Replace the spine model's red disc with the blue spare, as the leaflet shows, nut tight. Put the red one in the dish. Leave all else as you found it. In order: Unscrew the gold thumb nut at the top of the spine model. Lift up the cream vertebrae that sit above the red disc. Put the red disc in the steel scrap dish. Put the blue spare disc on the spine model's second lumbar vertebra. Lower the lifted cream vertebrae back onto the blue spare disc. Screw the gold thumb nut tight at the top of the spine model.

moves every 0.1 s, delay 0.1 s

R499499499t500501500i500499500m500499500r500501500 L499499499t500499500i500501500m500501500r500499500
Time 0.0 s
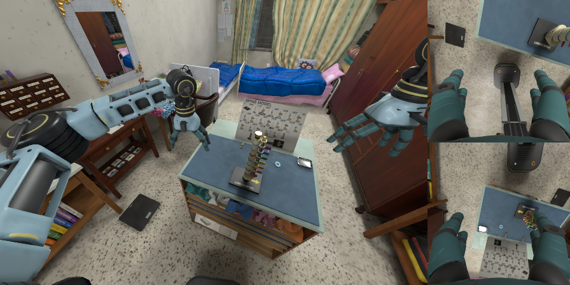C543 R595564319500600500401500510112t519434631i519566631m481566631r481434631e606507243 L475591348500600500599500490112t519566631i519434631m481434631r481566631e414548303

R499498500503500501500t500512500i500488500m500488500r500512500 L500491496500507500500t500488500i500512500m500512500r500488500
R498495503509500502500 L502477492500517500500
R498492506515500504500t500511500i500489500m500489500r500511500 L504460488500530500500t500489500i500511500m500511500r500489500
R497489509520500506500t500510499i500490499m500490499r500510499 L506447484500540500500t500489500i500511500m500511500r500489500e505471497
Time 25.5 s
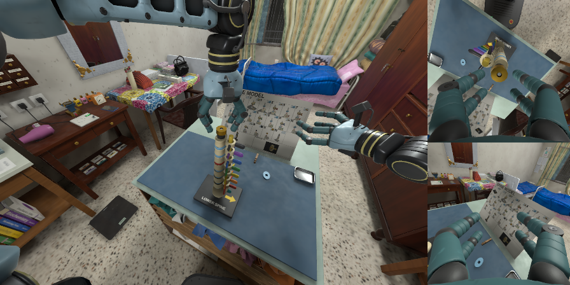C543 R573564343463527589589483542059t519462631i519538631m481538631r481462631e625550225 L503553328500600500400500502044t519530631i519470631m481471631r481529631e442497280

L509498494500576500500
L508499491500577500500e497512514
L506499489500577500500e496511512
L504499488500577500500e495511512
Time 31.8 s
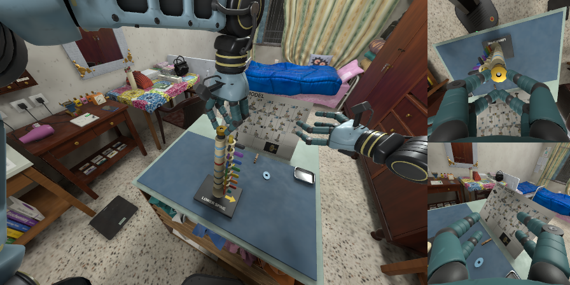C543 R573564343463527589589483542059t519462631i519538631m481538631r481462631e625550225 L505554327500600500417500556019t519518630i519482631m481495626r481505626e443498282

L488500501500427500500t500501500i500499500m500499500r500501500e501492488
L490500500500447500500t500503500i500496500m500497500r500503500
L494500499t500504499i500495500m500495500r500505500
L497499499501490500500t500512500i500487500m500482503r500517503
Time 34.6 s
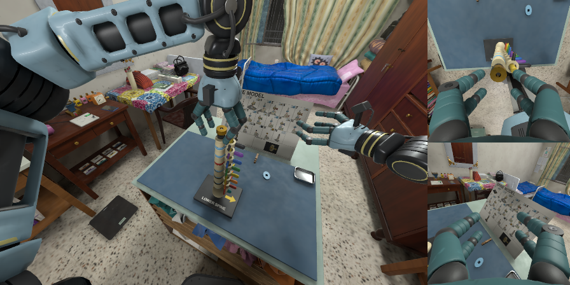C543 R573564343463527589589483542059t519462631i519538631m481538631r481462631e626550224 L500553320500600500580500440044t519530631i519470631m481470631r481530631e429516297

L493500510500577500500e499508504
L496500510500577500500e502505503
L498501511500577500500e505501502
L501501510500577500500t500488500i500512500m500512500r500488500e507502503
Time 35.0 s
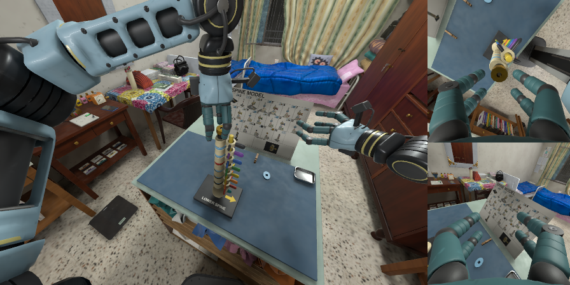C543 R573564343463527589589483542059t519462631i519538631m481538631r481462631e626550224 L498553323500600500504500400044t519530631i519470631m481470631r481530631e428519299

L503501510500577500500e509504504
L504501508500564500500t500488500i500512500m500512500r500488500
L502500504500540500500t500495499i500508498m500508498r500492498
L501500501501518500500t500483493i500526488m500526488r500474488
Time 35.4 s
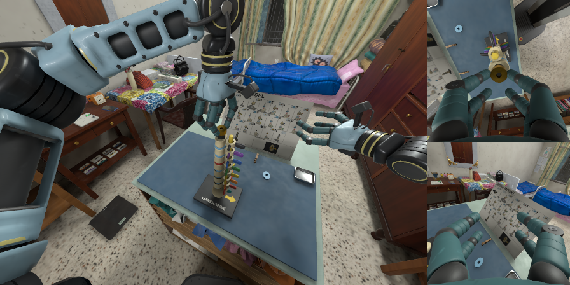C543 R573564343463527589589483542059t519462631i519538631m481538631r481462631e625550224 L499553327500600500430500429023t519520631i519480631m481481631r481519631e430521300

Lt500470482i500543469m500542470r500459470
L499500499t499465477i500548460m500542463r500458464
Lt499468480i500546464m500532473r500469474
L499499499500496500500t499467480i500547463m500532473r500468474
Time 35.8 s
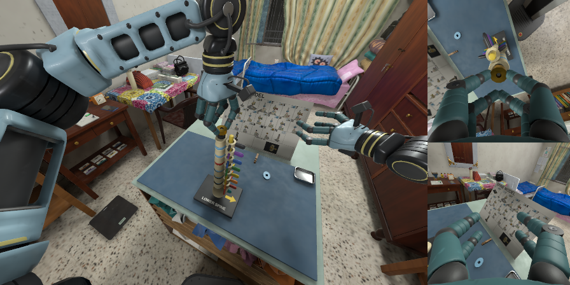C543 R573564343463527589589483542059t519462631i519538631m481538631r481462631e626550224 L500554327500600500424500435019t519517629i519482630m481495625r481505625e431521301

L496499496500475500500
L494499493500451500500
L494499490500432500500
L495499488499425500500e493486491
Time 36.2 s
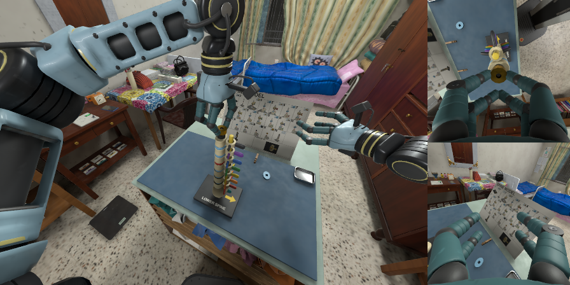C543 R573564343463527589589483542059t519462631i519538631m481538631r481462631e626550224 L499554326500600501448500415019t517517629i519482630m481495625r481505625e430521300

L497499487500423500500t501468481i500547464m500532474e495484489
L500499487500423499500r500469474e497482488
L503499488500423499500i500546465r500469475e500483489
L505499489500422499500t501468482e503483489
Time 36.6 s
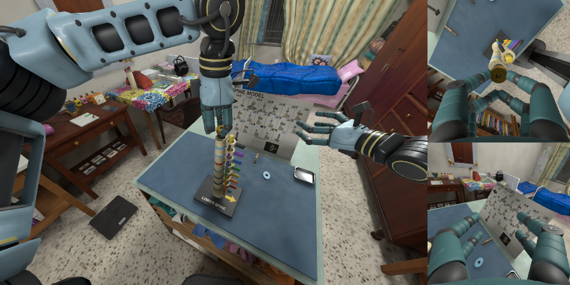C543 R573564343463527589589483542059t519462631i519538631m481538631r481462631e626550224 L498554322500600501533501405019t518517629i519482630m481495626r481504625e428516297

L507499490500422500500i499546465m500531474e507483489
L509499492500422500500e510483488
L510499495500423499500t500469483i499545467m500530476r500470476e512483488
L511499497500423499500e514483487
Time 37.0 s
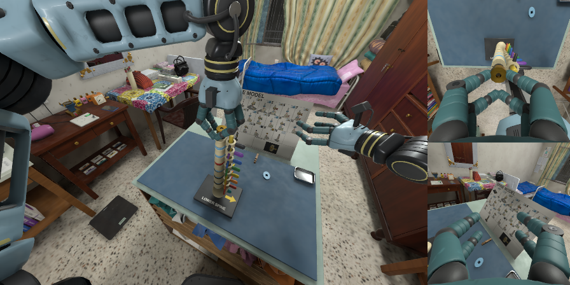C543 R573564343463527589589483542059t519462631i519538631m481538631r481462631e626550224 L501554319499600500594501466019t519517629i519482630m481495626r481505626e430510293

L511499500500423499500e516484487
L510499503500423499500t500470483r500471477e517485487
L509499505500423500500e518486487
L508499507500423500500t500470484i499544468m500529477
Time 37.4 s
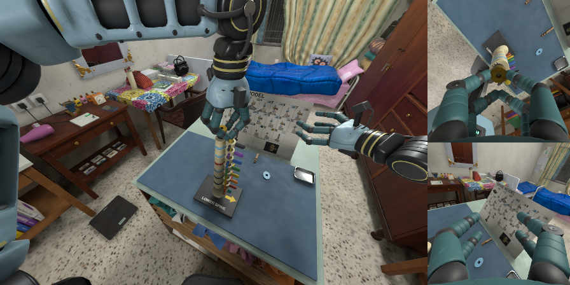C543 R573564343463527589589483542059t519462631i519538631m481538631r481462631e626550224 L505554320500600500586500551019t519517629i519482630m481495626r481505626e435504289

L506499509501423500500
L503499510501423500500
L500499511501423500500e516489487
L498499511501423500500e514491488
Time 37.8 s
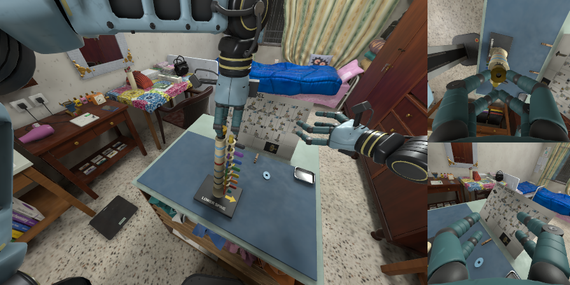C543 R573564343463527589589483542059t519462631i519538631m481538631r481462631e626550224 L507554323500600500514501599019t519517630i519482630m481495626r481505626e440500285

L496499510501423500500e509494492
L493499509501423500500e503499498
L491499508501423500500e497502502
L489499506500422500500t500477489i499536479m500523484r500477485e495502502
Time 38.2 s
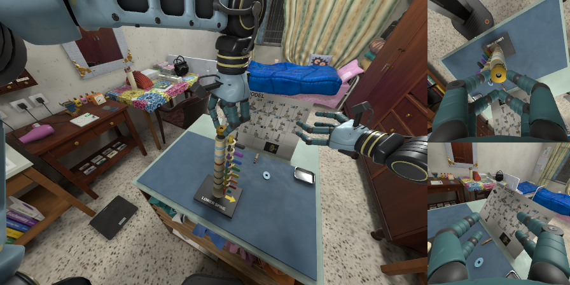C543 R573564343463527589589483542059t519462631i519538631m481538631r481462631e625550224 L506554327500600500432500574019t519517630i519482630m481495626r481505626e444498282

L488499503500422500500t500492497i500514495m500509496r500492496e496498497
L488499501500427500500t500501500i500499500m500499500r500501500e499493490
L491499500500448500500t500503500i500497500m500497500r500503500
L494499499501471500500t500504500i500495500m500495500r500504500
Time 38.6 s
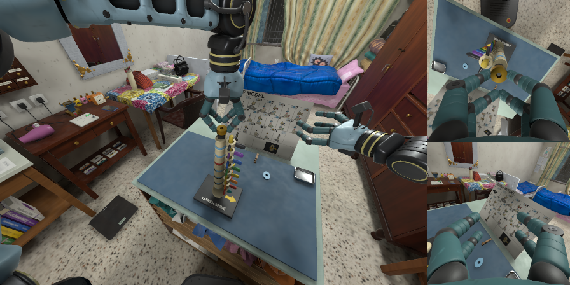C543 R573564343463527589589483542059t519462631i519538631m481538631r481462631e626550224 L502553328500600500400500496022t518519630i519481631m481494627r481507626e442498281

Lt500512501i500488500m500483503r500517503
Lt500514501m500481504r500519504
L499499499500500500500t500507501i500493501m500483504r500518504
Lt500501500i500498500m500489502r500511502
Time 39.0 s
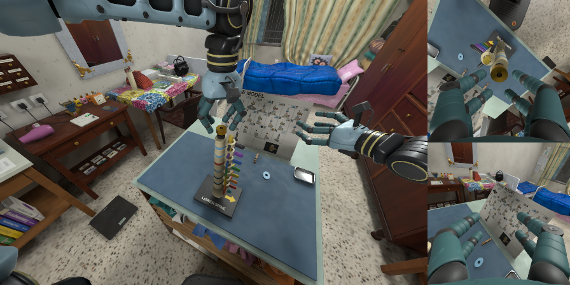C543 R573564343463527589589483542059t519462631i519538631m481538631r481462631e625550225 L502553328500600500402500480044t518531631i519471631m481479629r481521629e442496279

Lm500494501r500506501
hold
R494500496500498500500t500498500i500503500m500503500r500497500 L501500499500514500500m500498500
R486503492499494501500 L504499499500537500500r500501500
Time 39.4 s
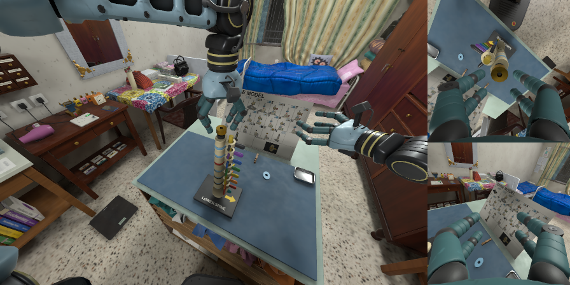C543 R573564343463527589589483543059t519462631i519538631m481538631r481462631e625550225 L502553328500600500402500480044t518530631i519470631m481471631r481529631e442496279

R476506487498489502500i500502500m500502500r500498500 L508499498500559500500
R468508483497485502500 L509499496500572500500
R462509480497483502500 L509499494500576500500
R459509478497482503500 L508499491500577500500
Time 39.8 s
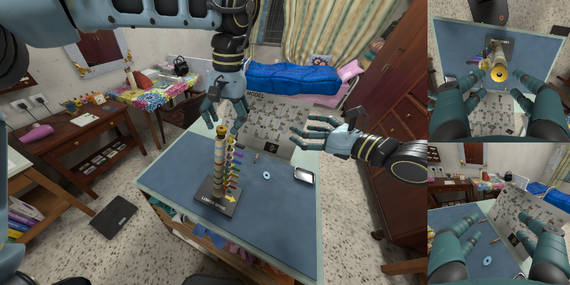C543 R566567339452529583583486553063t519460631i519540631m481540631r481460631e625550224 L505553328500600500410500543044t518530631i519470631m481470631r481529631e441499283

R457510477497481503500 L506499489500577500500e496511513
R457510477497481503500 L504500488500577500500e495511511
R457510478497480503500 L501500487500577500500e493511510
R457510478497480503500 L499500487500577500500e491512511
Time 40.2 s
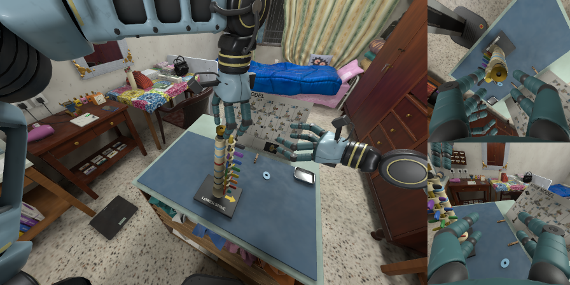C543 R552570331435529570571490570063t519460631i519540631m481540631r481460631e626551226 L507553325500600500477500597044t518530631i519470631m481470631r481529631e440503288

R457510478497480503500 L496499487500577500500e489512512
R457511478497481503500 L494500488500577500500e488513512
R458510479497481503500 L491500489499577500500e487514512
R460510480497482503500 L489500491499577500500e487515511
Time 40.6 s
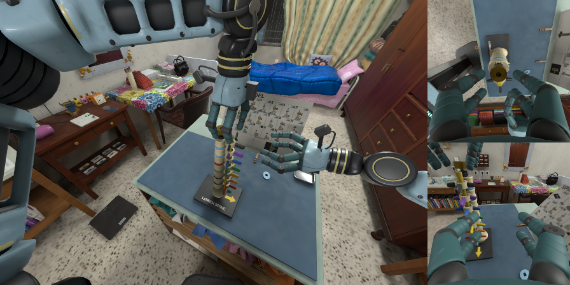C543 R538574324420529553554495584063t519460631i519540631m481540631r481460631e626555231 L506553321500600501561500579044t518530631i519470631m481470631r481529631e436507291

R466508483497484502500e497512522 L488499494500577500500e487516511
R473507486498488502500 L487500496500577500500e488516510
R482504490499492501500 L487500499500577500500
L487500501500577500500
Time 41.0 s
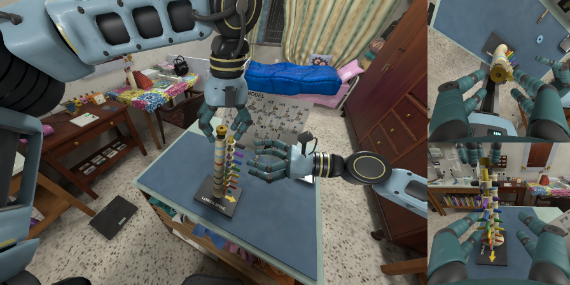C543 R527576318412528538539499592063t519460631i519540631m481540631r481460631e625559238 L503553319500600500600500502044t518530631i519470631m481470631r481529631e432512295

L488499503500577500500
R498499498 L489499506500577500500
L491500508500577501500e498513508
L493500510500577501500e499505503
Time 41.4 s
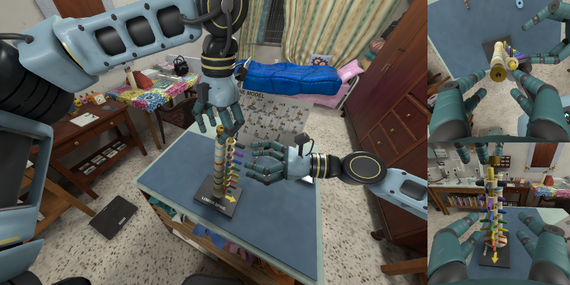C543 R526577317411528536537499593063t519460631i519540631m481540631r481460631e624560239 L499553320500600500565500424044t518530631i519470631m481470631r481529631e429518298

L495500511500577500500e502502502
R499500499 L498500511500577500500e503500500
L501501511500577500500t500488500i500511500m500511500r500489500e506503502
L504501510500577500500m500512500
